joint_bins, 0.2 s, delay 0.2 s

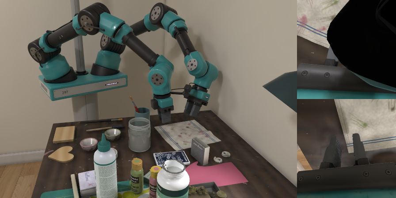R joints -24 70 69 -17 46 141, 733 85 799, 3 14 -99, 97 -25 0, 25. L joints 1 61 66 7 52 -92, 767 202 808, 2 -43 -90, -100 -5 0, 25. Camera 1478 -510 1258, -77 53 -37, 56 83 1

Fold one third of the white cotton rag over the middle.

129 130 128 127 126 128 69 129 130 127 128 127 127 68
